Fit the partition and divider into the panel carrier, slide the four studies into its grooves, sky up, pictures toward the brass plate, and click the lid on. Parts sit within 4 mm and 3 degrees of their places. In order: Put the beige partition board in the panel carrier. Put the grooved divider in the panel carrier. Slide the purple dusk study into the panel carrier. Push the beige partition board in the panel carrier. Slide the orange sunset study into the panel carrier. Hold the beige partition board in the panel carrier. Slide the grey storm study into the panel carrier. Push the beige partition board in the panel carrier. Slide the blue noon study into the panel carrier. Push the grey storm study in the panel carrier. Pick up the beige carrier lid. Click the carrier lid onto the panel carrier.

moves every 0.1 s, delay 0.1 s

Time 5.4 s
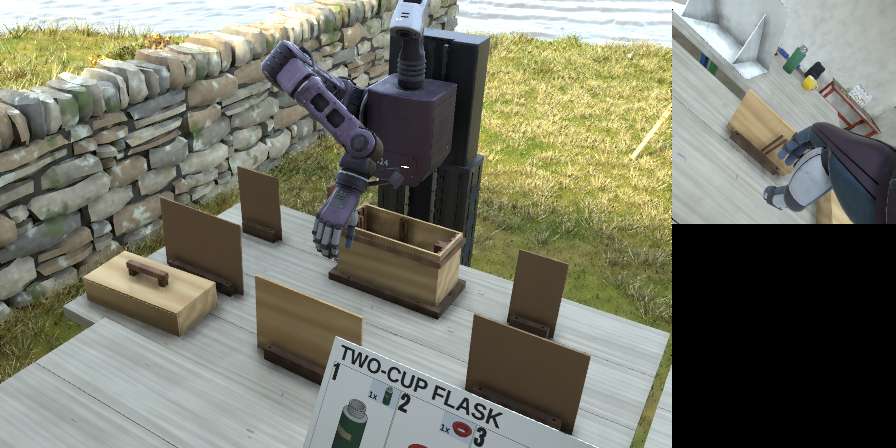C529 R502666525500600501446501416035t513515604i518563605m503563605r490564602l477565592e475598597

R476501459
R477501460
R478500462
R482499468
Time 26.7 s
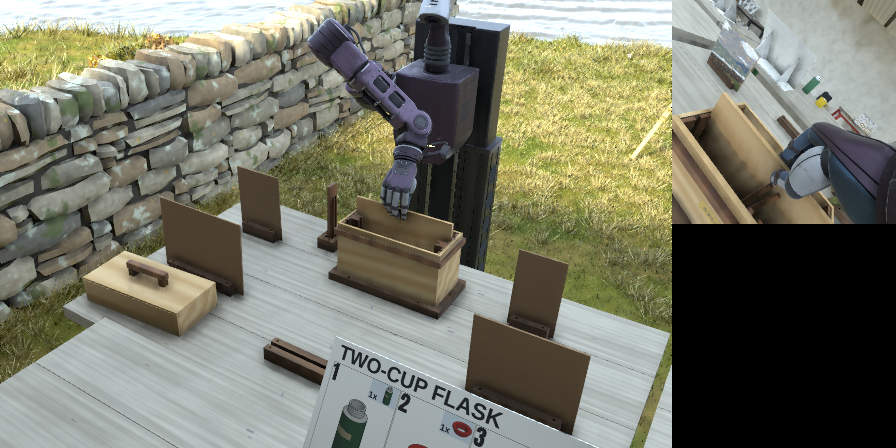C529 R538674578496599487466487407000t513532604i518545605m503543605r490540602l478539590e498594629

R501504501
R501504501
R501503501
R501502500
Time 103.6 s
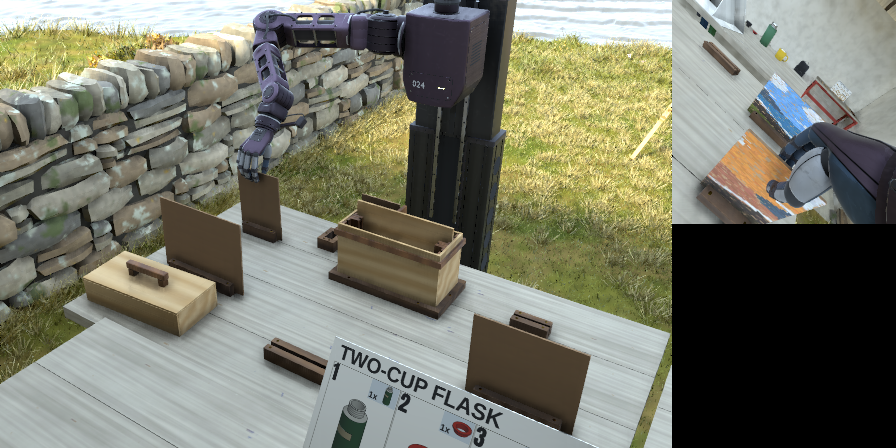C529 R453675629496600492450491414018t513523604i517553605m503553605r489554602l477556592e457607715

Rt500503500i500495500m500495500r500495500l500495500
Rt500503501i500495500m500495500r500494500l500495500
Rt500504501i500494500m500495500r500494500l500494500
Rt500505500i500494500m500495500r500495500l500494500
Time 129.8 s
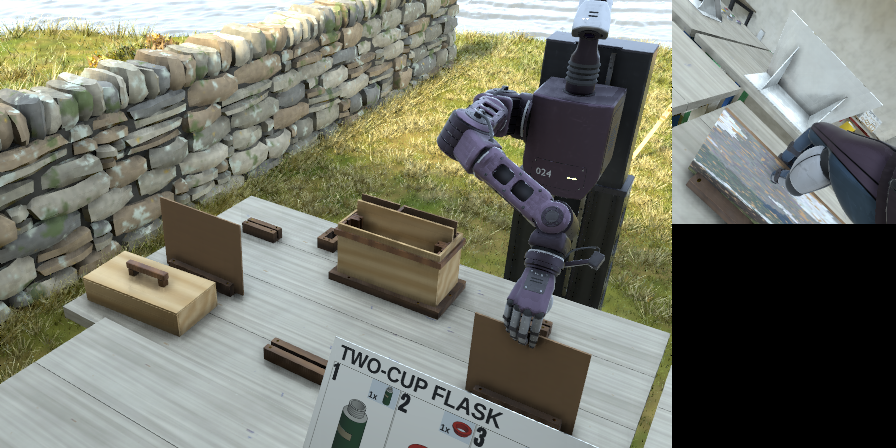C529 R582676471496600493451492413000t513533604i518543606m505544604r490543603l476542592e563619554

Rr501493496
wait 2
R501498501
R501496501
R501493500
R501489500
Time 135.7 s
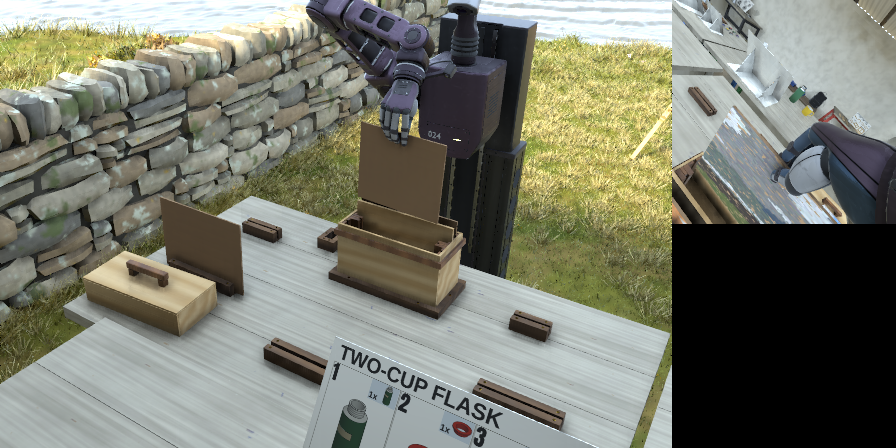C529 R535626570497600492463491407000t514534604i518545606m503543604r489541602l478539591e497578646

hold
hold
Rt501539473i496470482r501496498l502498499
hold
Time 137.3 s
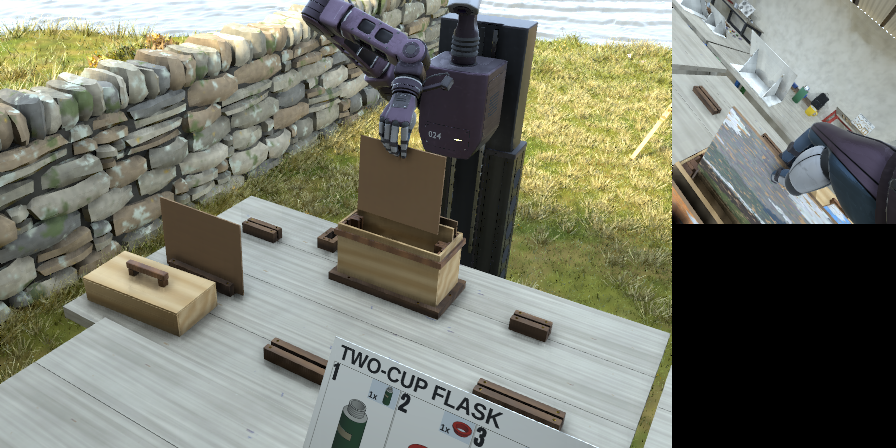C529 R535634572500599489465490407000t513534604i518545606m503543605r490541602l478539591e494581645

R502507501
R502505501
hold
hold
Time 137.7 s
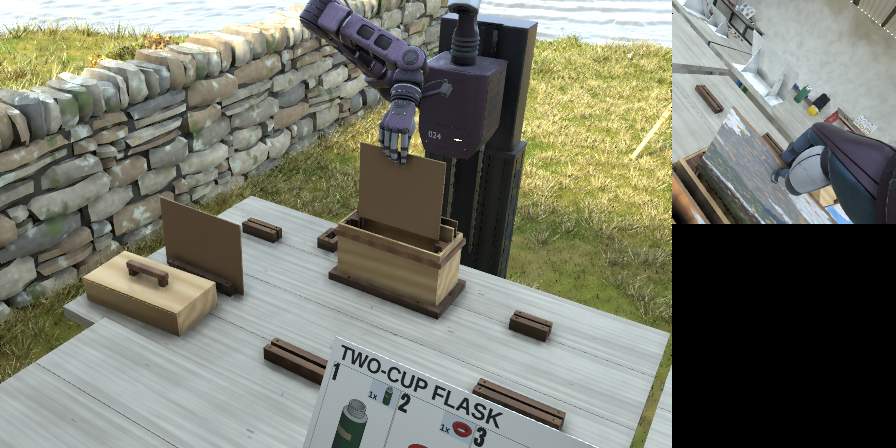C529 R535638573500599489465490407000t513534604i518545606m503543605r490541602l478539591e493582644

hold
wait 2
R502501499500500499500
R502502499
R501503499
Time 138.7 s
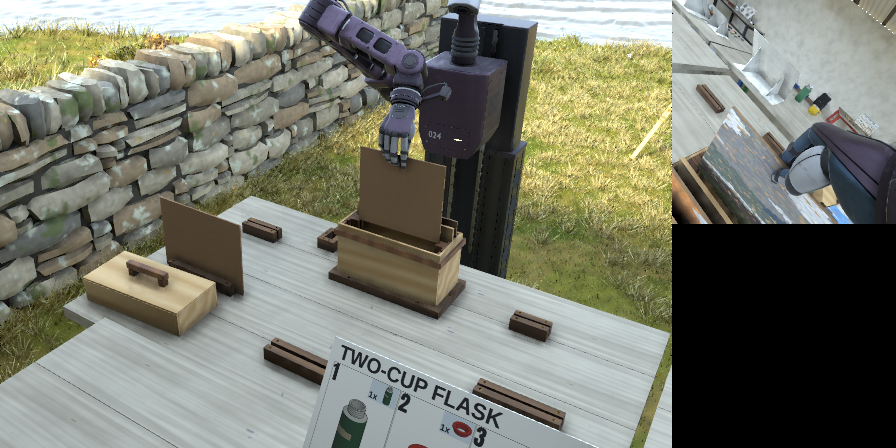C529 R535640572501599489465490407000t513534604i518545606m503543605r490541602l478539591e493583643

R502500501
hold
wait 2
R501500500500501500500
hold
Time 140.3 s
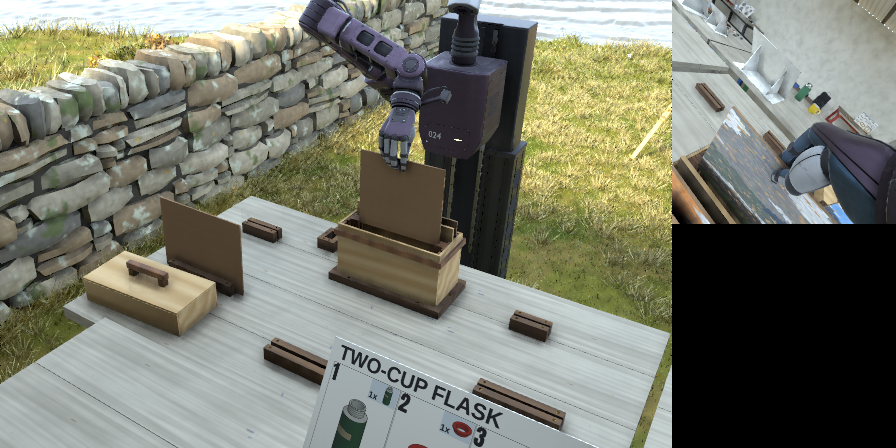C529 R535641572501599489464490407000t513534604i518545606m503543605r490541602l478539591e493584643

R501501501
R502504501
R502507501
R502509500e502500497
R501511500
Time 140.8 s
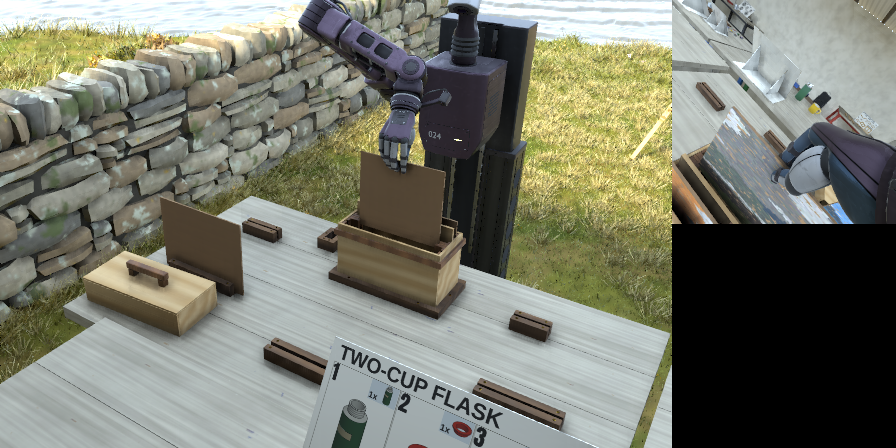C529 R536643573501599489464490407000t513534604i518545606m503543605r490541602l478539591e493585642

R501513500i496469480r500498499l502497498
R501515500
R501517500
R502518500
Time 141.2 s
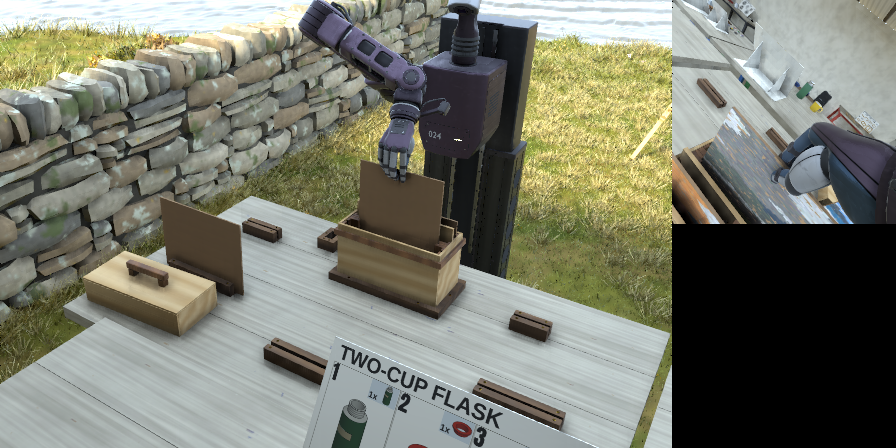C529 R535649573501599489464490407000t513534604i518544606m503543605r490541602l478538590e493586640

R502519501
R501519501
R501519500499501501500
R501519500
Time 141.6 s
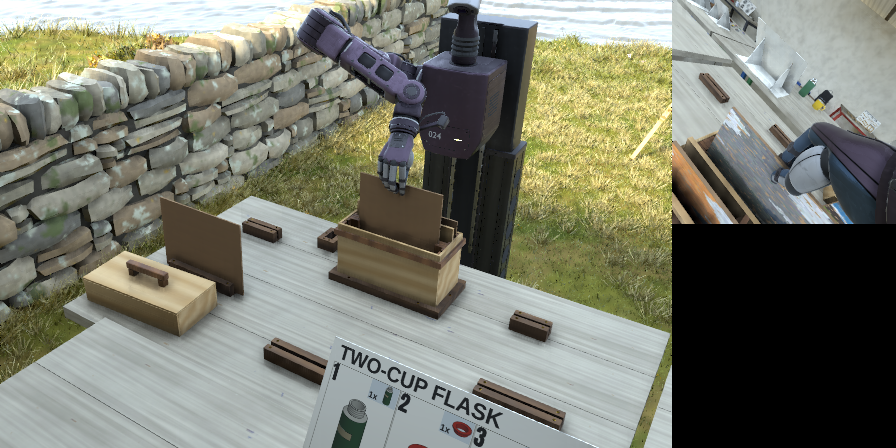C529 R536657573501599489464490407000t513534604i518544606m503542605r490540602l478538590e492591636

R501518500
R501518501
R501517501
R502517501e501509492
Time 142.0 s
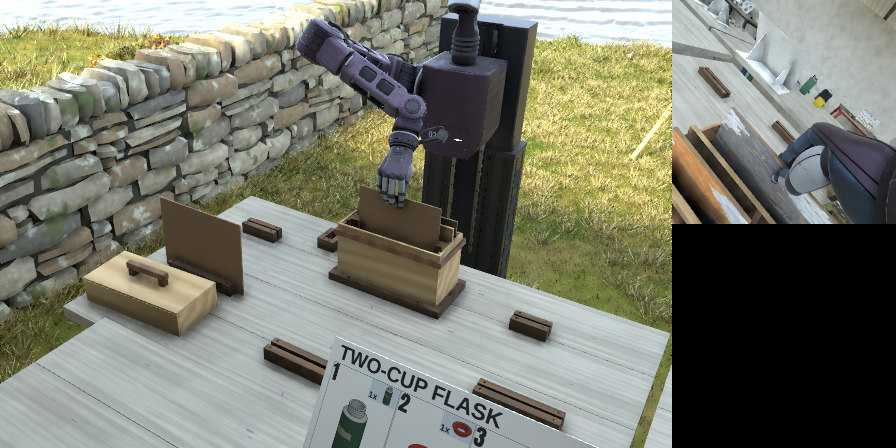C529 R535665573500599488464489407000t513534604i518544606m503542605r490541602l478538590e491595632

R502515500e502508493
R501512500e502507494
R501510500
R501507500
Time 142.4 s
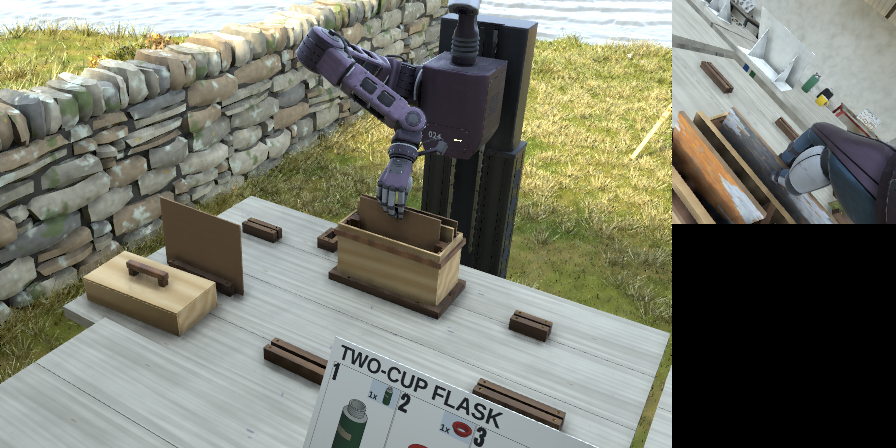C529 R535671573500599488464489407000t513534604i518544606m503542605r490541602l478538590e492599630

R501505500
hold
R502501500
hold
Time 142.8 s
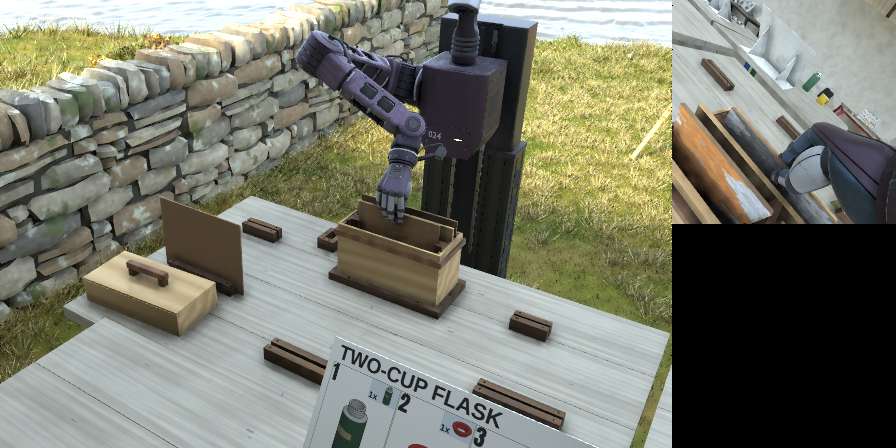C529 R535674573500599488464489407000t513534604i518544606m503542605r490541602l478538590e492601628

hold
hold
Rt498522490i498483492m501497498r500499500l501499499
Rt499500500i500499500m500499500r500499500l500499500
Rt500498500i500502500m500502500r500502500l499502500
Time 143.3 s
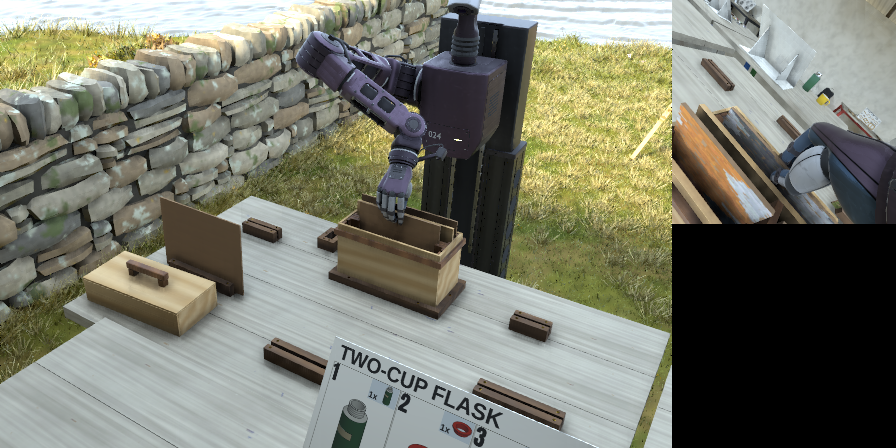C529 R536674573500599488464489407000t513533604i518544606m503543605r490541602l478538590e492601628

Rt500497499i500505500m499504500r500505500l500503500
Rt500494499i500509499m500509500r500511500l499511500
R501500501t499494499i500510498r500508500l499511501
Rt499493500i500507498r500507500l500510501
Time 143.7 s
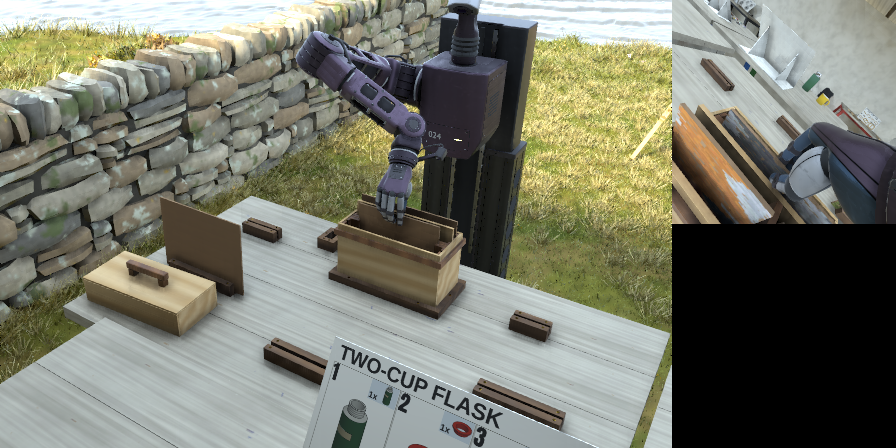C529 R535674572500599488464489408007t514530603i518550607m503549605r490548602l477545591e492601628

Rt499493501i500502499r500503500l500506501
Rt498492502i500498500l501504500
R501500501l500502500
Rt498492502
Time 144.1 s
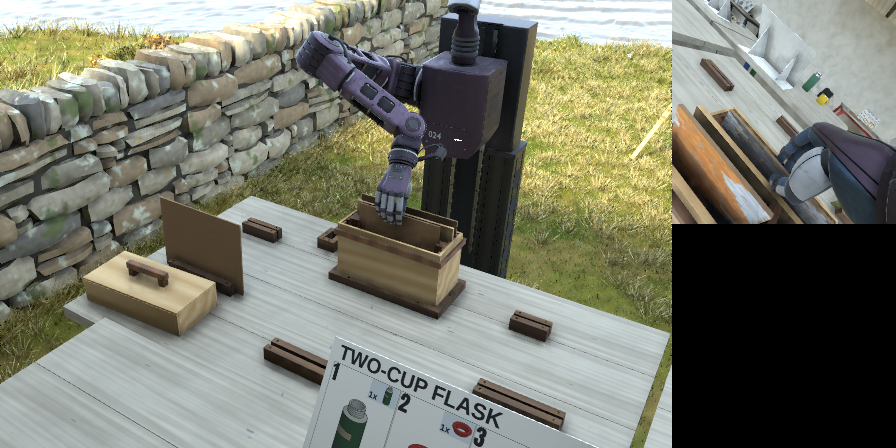C529 R535673572500599488464489408012t513528603i518553605m503552605r490552602l477554591e492601628

R501500501t498492502
R500499501
R500497501m501500500
R501495501
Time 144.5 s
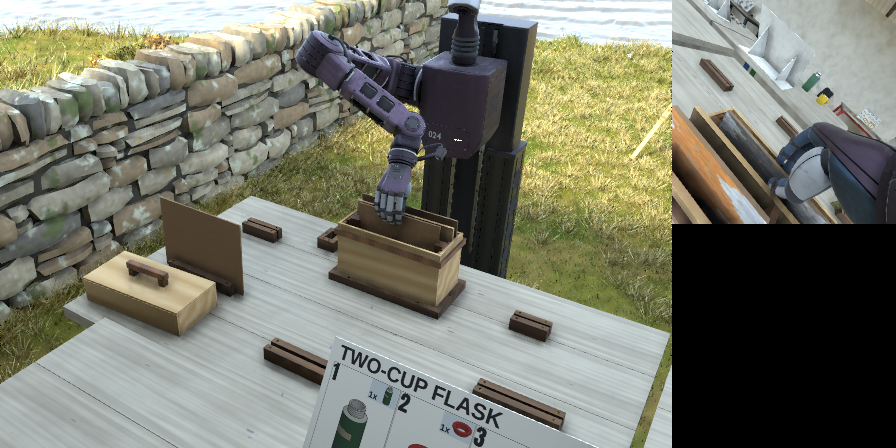C529 R535673572500599488463489408015t512525604i518552605m503552605r490552602l477554591e491601629

R502491501t499495501
R502489501t500496501
R502489501t500498500
R499487500t501504499
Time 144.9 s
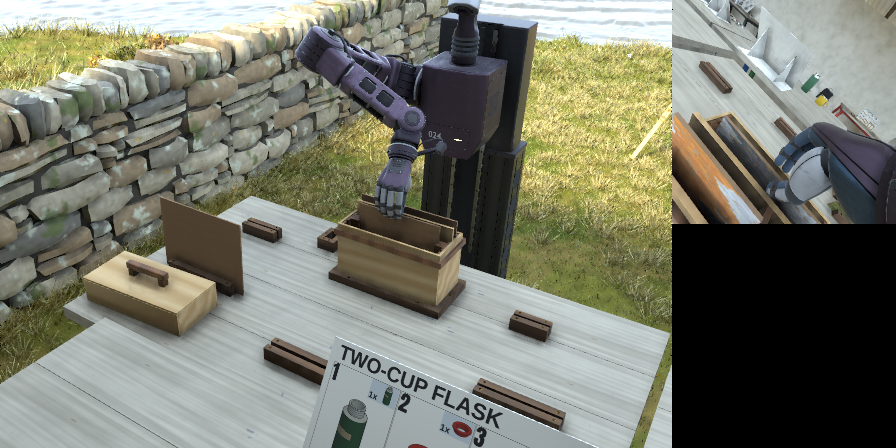C529 R535670572500599488464489407019t511520605i518552605m504552605r490552602l477554591e491599630

R496483498t501506499
R489482496501501500500
R480487495501502501500
R473490494501503501500
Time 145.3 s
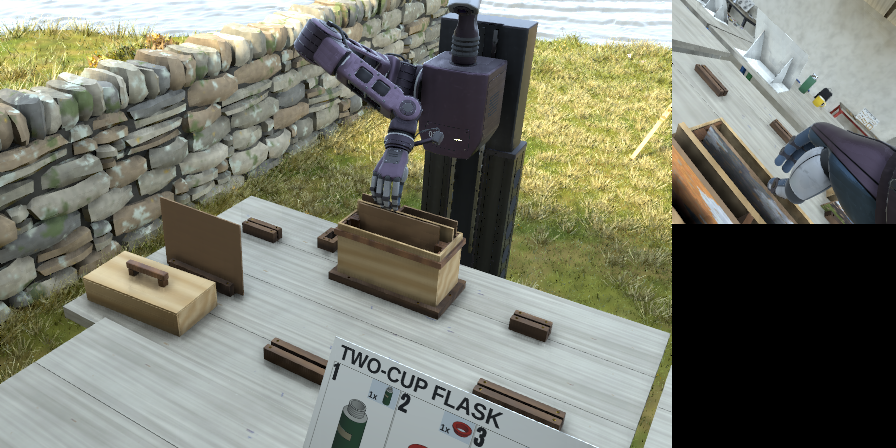C529 R532663571500599489463490408014t512525605i518552605m504552605r490552602l477554591e490595634

R471492493501503501500
R471493492501503501500
R471493492501503502500
R472493493501503502500e494498511
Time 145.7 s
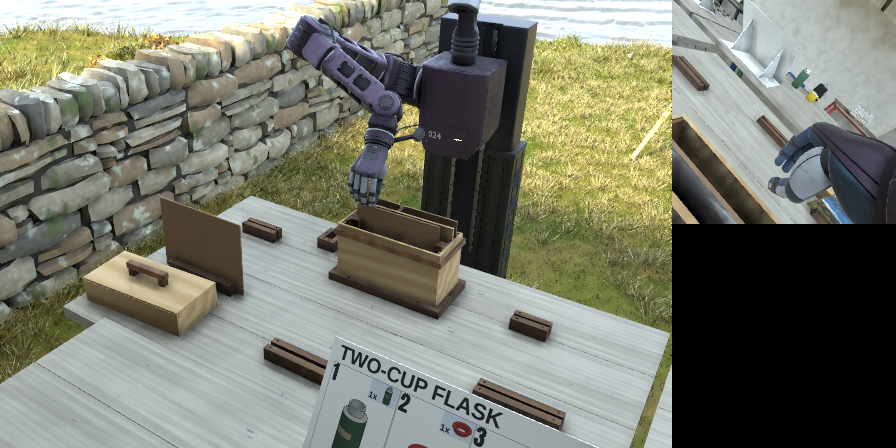C529 R519660568499600490459491409014t512526604i518552605m504552605r490552602l477554591e486595640

R473494494501503501500e495498510
R478495495501503501500
R485496496
R493497498500501501500
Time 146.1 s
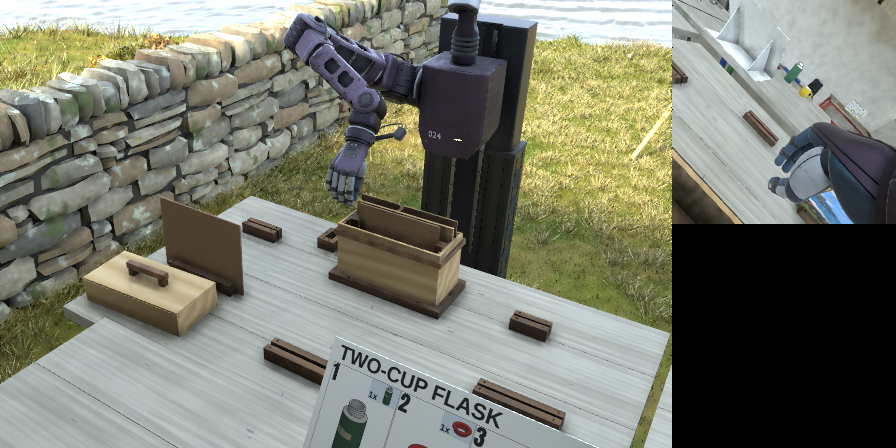C529 R508658566497600492456492411014t512526604i518552605m504552605r490552602l477554591e484594644

R498498499
R500499500
hold
hold
R498500501t500492500i500509500m500509500r500509500l500509500
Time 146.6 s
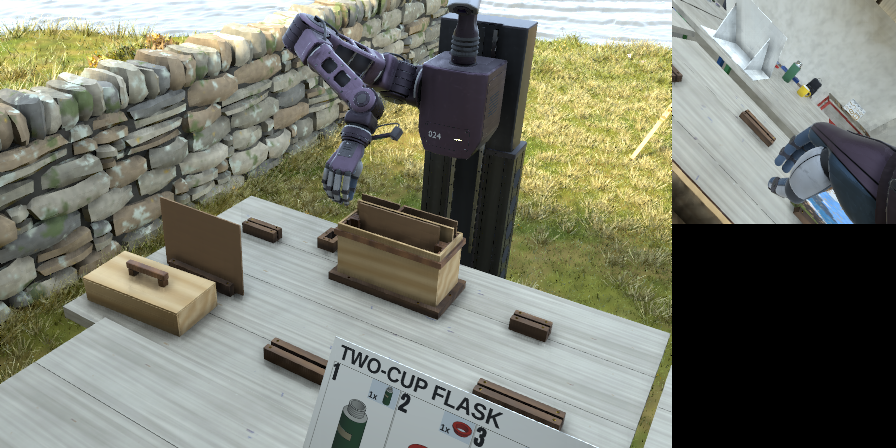C529 R507658566496600492455491411014t512526604i518552605m504552605r490552602l477554591e483594644

R494500501
R486499502
R479499503500501500500
R470499505
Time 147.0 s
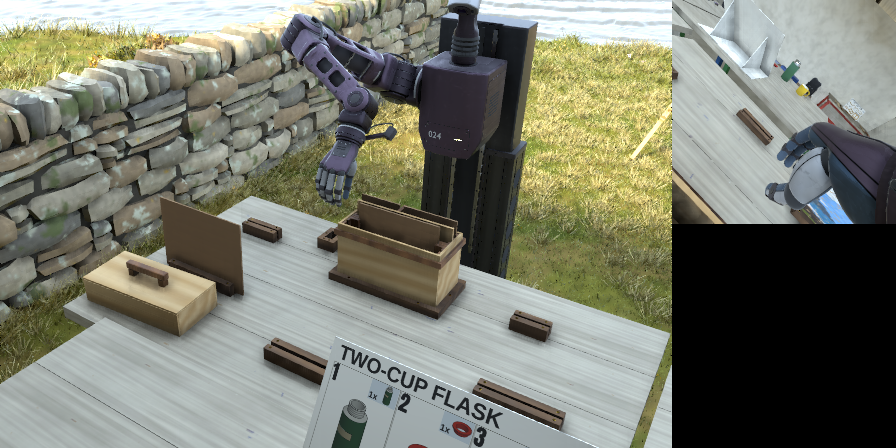C529 R502658566496600492455491411030t512518604i518561605m504561605r490561602l476562591e482595646

R463500506500501500500e484512521
R456500507e482518523
R452500507500501500500
R450500508
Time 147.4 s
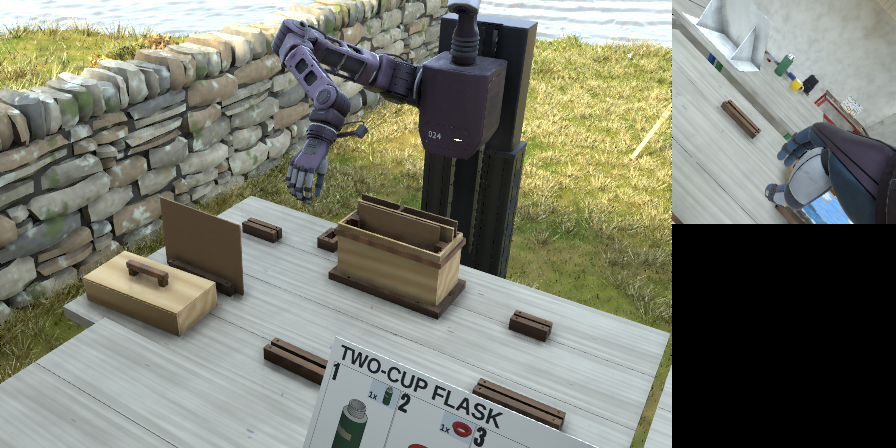C529 R486658569497600492454492412030t512518604i518561605m504561605r490561602l476563591e476600655

R451499507500501501500e488516520
R452499507500502501500e489518517
R450500507
R450500508
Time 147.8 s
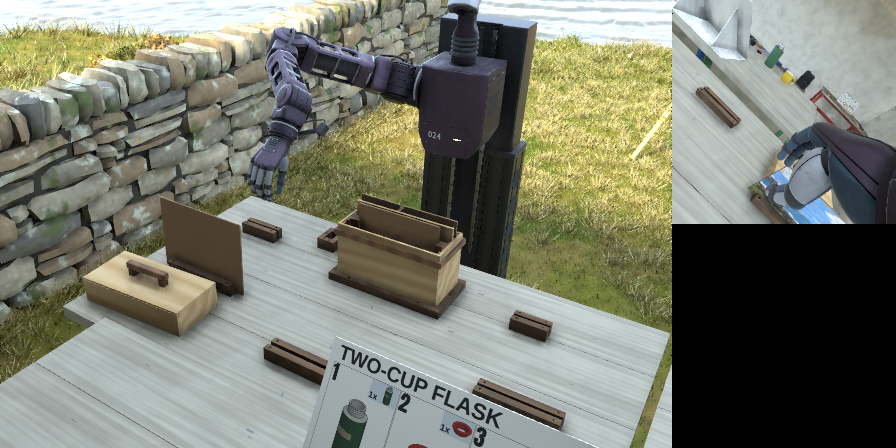C529 R465658572496600493452492413030t512518604i518561605m504561605r490561602l476563591e471607663

R450500508500502500500
R451499507
R452500507
R456503506499501501500
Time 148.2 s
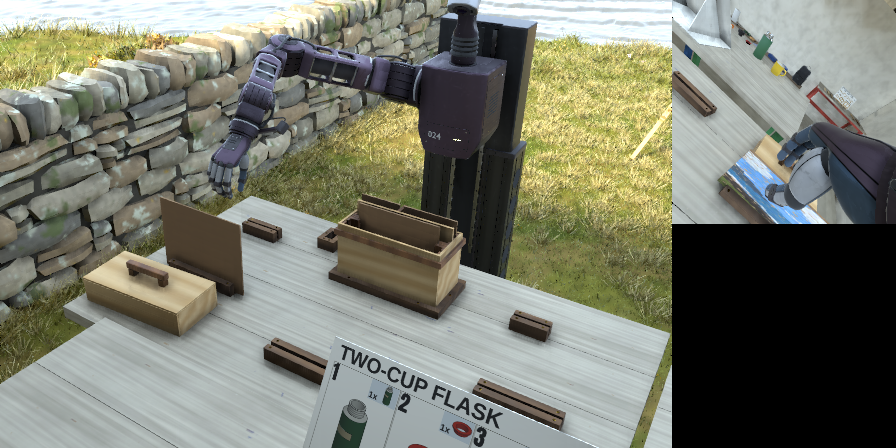C529 R443658575497600493451492413030t512518604i518561605m504561605r490561602l476563591e469612666

R462507505
R471510504500501501500
R478512503500501501500
R486509502500501501500
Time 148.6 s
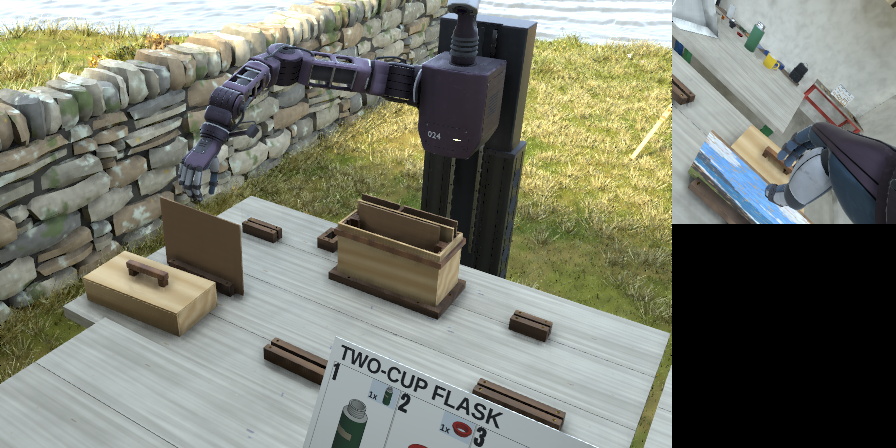C529 R428662577497600493450492414030t512518604i518561605m504561605r490561602l476563591e468617664

R492506501
R498502501
hold
hold
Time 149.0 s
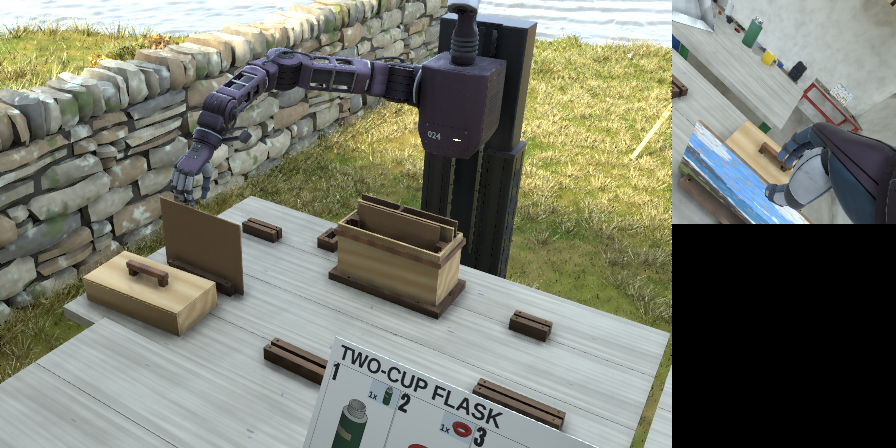C529 R425664578496600493449492414030t512518604i518561605m504561605r490561602l476563591e467619662

R501499500
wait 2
R502501500
R502503500
R502507500
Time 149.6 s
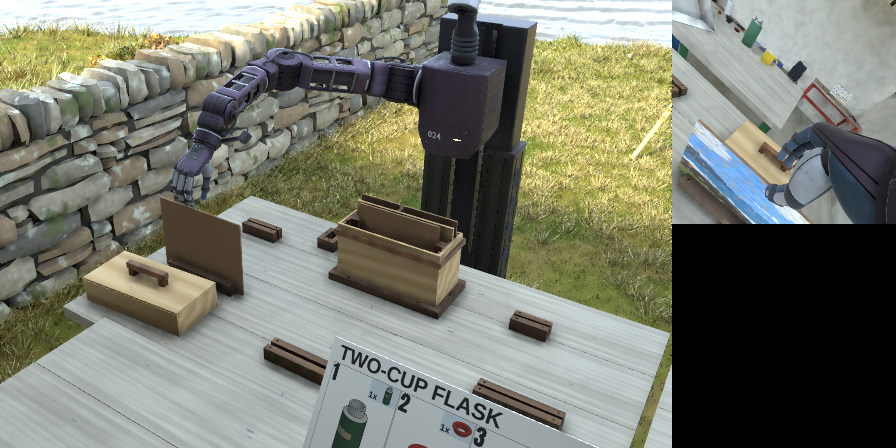C529 R425665578496600493449491414030t512518604i518561605m504561605r490561602l476563591e467619662

R501511500
R500515500500499500500
R500517499
R501515499
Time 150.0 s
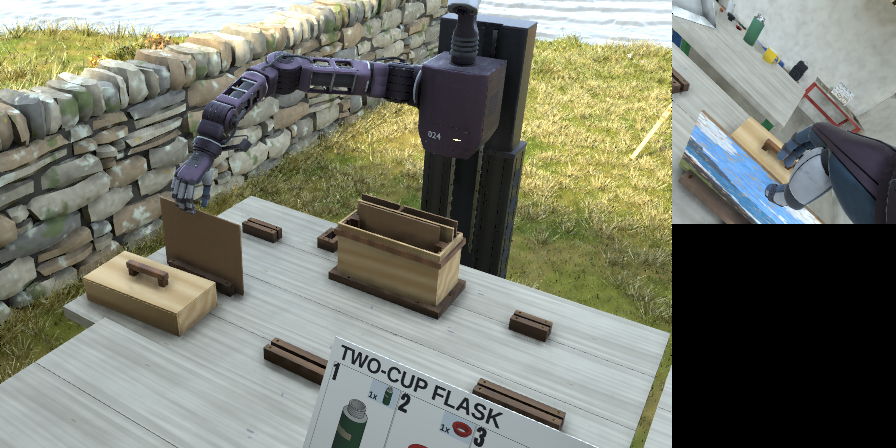C529 R424670578496600493450492414030t512518604i518561605m504561605r490561602l476563591e467621662

R501513500
R501509500500499500500
R501505500
R501501500
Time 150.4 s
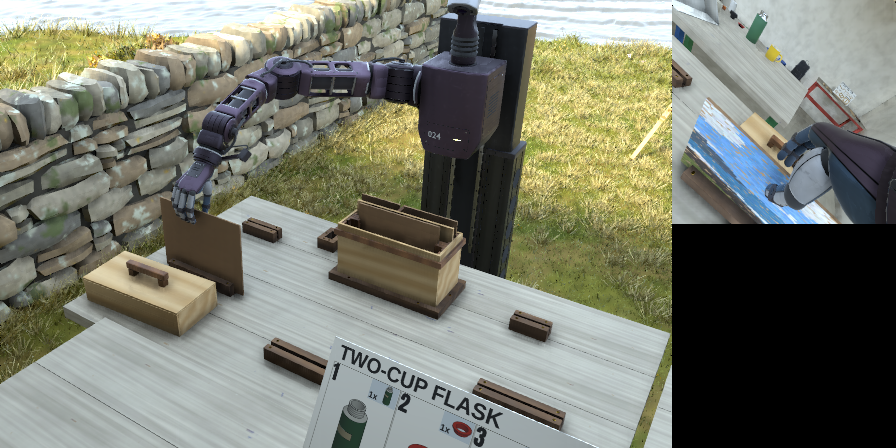C529 R424675577496600493451492413030t512518604i518561605m504561605r490561602l476563591e467624661

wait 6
Rt500506500i500496500m500495500r500495500l500494500
hold
Rm500495500r500495500l501494500
Rt500504500i500496500m500495500r500495500l501495500
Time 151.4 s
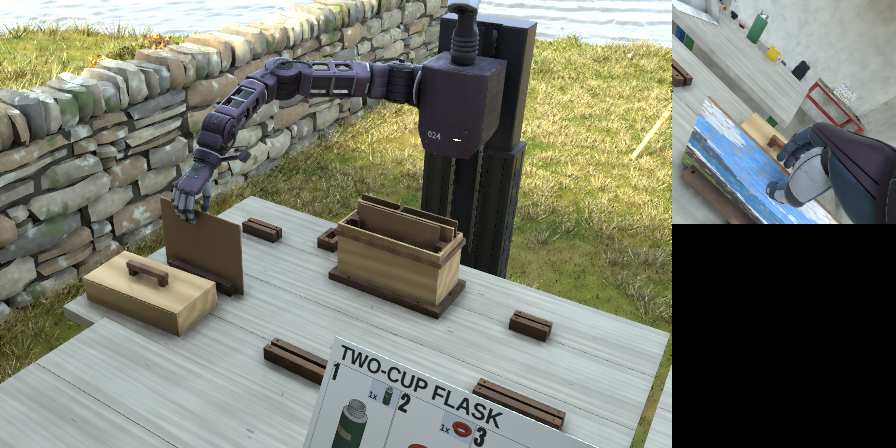C529 R424675577496600493451492413023t512522605i518558605m504558605r490558602l476558591e467624661

Rt500504500m500495500r500495500l500495500
Rt500504500i500496500m500495500r500495500l500495500
Rt500504500i500496500m500495500r500495500l500496500
Rt500504500i500496500m500495500r500495500l500495500
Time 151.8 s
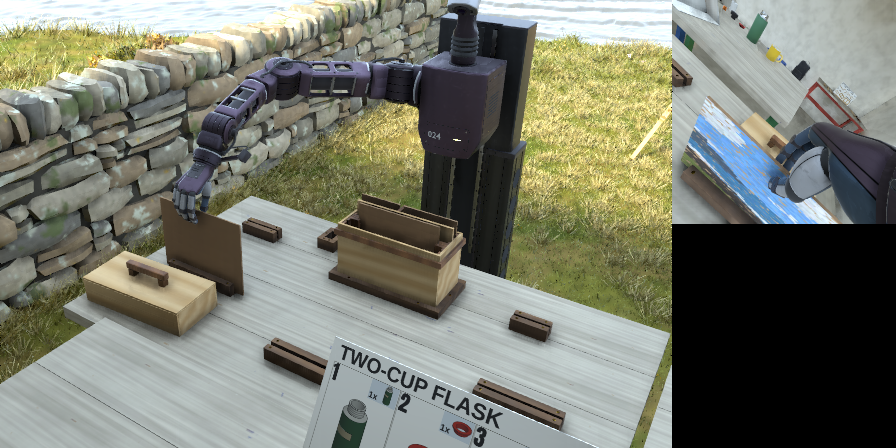C529 R424675577496600493451492413013t512527605i518554605m504552605r490552602l477552592e467624661

Rt500505500i500496500m500495500r500495500l500495500
Rt500505500i500496500m500495500r500495500l500495500
Rt500505500i500496500m500495500r500495500l500496500
Rt500500499i500496501m500499500
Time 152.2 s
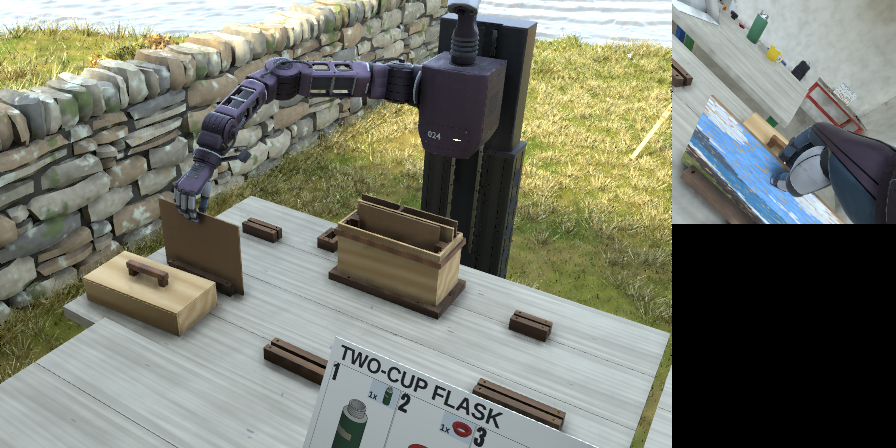C529 R424675577496600493451492413003t512532605i518549605m504546606r490546602l477546592e467624661

Rt500500499i500496500r500500499
Rt500503499i500495500m500499499r500499499
Rt502521492i499491496m500493497r500497499l501497500
Rt505537480i498483490m500489494r501496498
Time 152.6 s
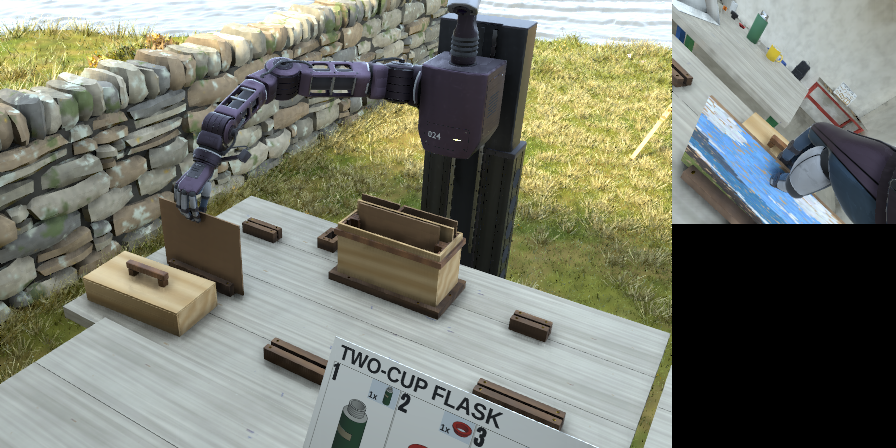C529 R424675577496600493451492413002t512530605i518545606m504545606r489544602l476544592e467625661

Rt508545468i498477485m501486492r501494497l501498499
Rr501494497l501497499
Rm503486492
hold
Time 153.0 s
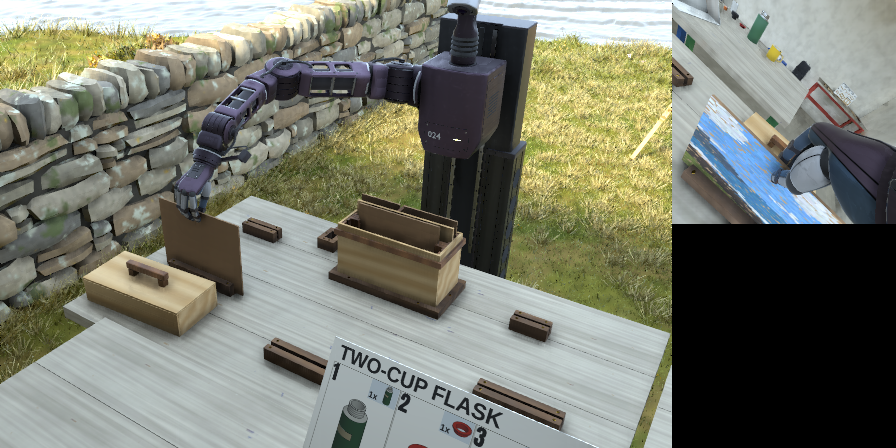C529 R424676577496600493451492413000t513534604i517544605m502544605r489543602l476543592e467625661

Rl502496499
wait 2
R502497500
R502495500
R502491500e501493501
